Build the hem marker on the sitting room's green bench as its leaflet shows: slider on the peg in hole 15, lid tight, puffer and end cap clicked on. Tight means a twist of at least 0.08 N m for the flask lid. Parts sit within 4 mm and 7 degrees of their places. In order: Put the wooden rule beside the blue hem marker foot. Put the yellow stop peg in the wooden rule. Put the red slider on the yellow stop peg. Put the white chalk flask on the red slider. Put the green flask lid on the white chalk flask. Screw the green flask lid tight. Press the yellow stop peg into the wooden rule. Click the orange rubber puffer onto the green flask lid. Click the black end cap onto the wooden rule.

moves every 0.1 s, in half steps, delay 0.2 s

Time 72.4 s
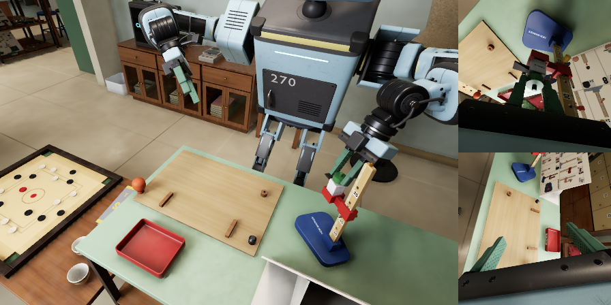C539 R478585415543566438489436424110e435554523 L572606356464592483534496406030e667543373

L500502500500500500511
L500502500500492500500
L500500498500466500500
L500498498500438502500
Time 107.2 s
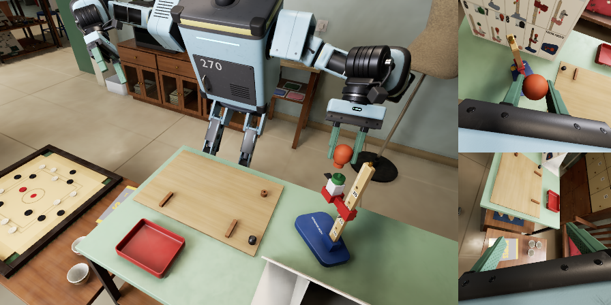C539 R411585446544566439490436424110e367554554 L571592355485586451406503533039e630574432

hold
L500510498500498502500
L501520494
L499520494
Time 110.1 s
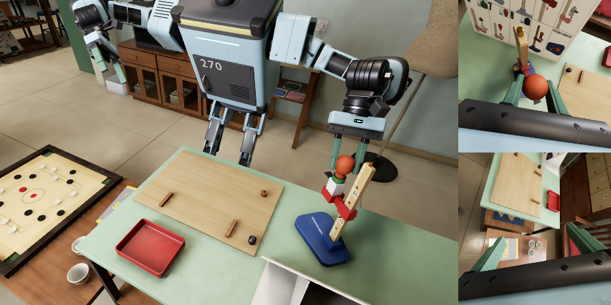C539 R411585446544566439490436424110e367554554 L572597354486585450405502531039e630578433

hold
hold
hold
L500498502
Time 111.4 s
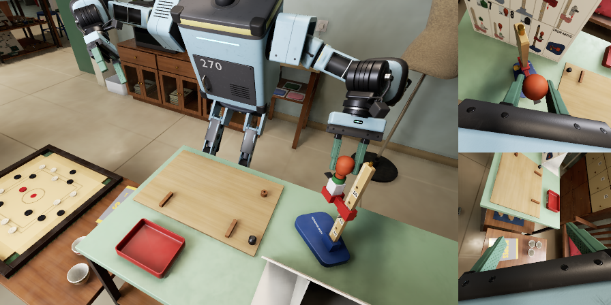C539 R411585446544566439490436424110e367554554 L572598354486585450405502531039e630579433

hold
L500502500502500500519
hold
hold
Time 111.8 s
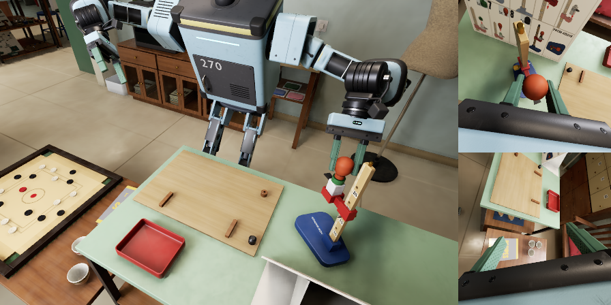C539 R411585446544566439490436424110e367554554 L572599354486585450405502531048e630579433

hold
L503490506
L506470519
L508456535502498500500
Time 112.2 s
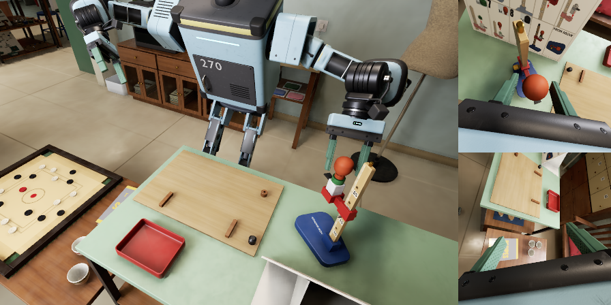C539 R411585446544566439490436424110e367554554 L572599354486586450405502531058e630579433

L509452549508494501500
L493474564520490504500
L465512577534488506500
L453536565534490506500e508444497
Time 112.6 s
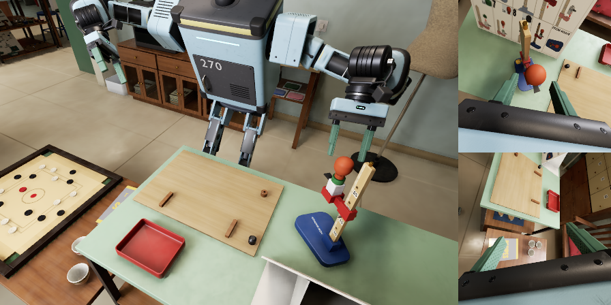C539 R411584446544566439490436424110e367554554 L572590365486588455404499527058e631577434

L458536536524496505500e513408506
L464534514513500506500e509368511
L467530504509498505500e493360505
L465532504509500505500e479400492
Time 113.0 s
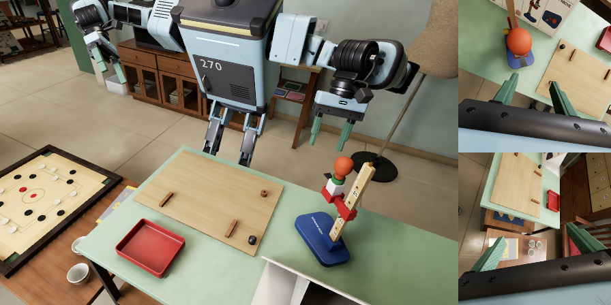C539 R411584445544566439490436424110e367554554 L564597374485594471403491522058e633557435

L462532500509500505500e470436479
L456542495512500503500
L449552490514500504500
L443558484512500501500
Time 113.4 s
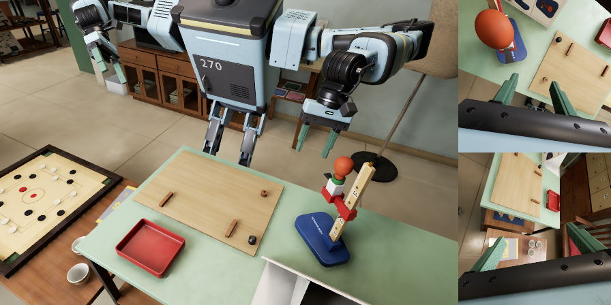C539 R411585446544566439490436424110e367555554 L557603374483596477403487521058e626539431

L441566471512498499500
L438574459514496498500
L439580447512496497500
L442582439510496497500
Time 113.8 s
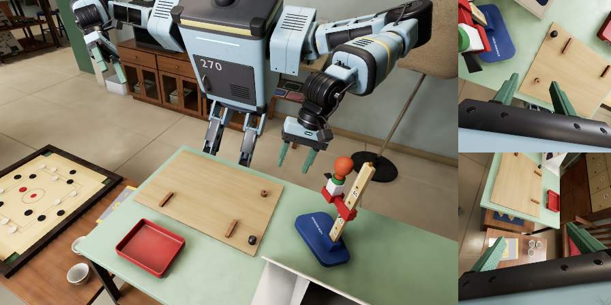C539 R411585446544566439490436424110e367554554 L544616370483598487403486518058e608531415

L447578430509494493500
L448572422509494487500e390558439
L452566424508494483500e393572448
Re500498498 L455562431508492483500e398584460
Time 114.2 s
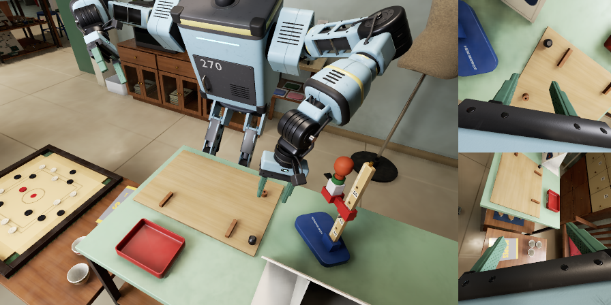C539 R411585446544566439490436424110e367555554 L531635354490599496401491513058e584540400

L468542448504494486500e426566478
L488522479
hold
hold
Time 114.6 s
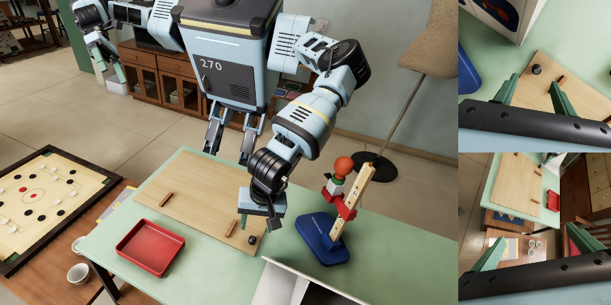C539 R411585445544566439490436424110e367555554 L524645344500600500400500509058e569553394

hold
hold
L500500498
L500502498
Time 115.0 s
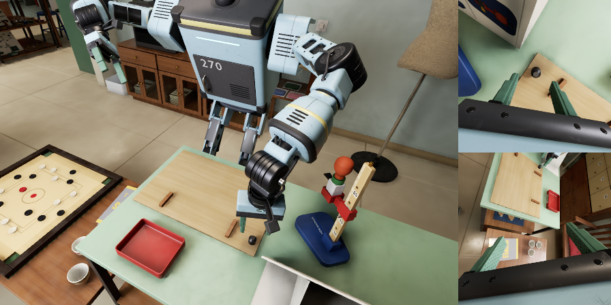C539 R411585446544566439490436424110e367555554 L524644344500600499400500509058e569553395

L500502498
hold
hold
L500504500500500500488
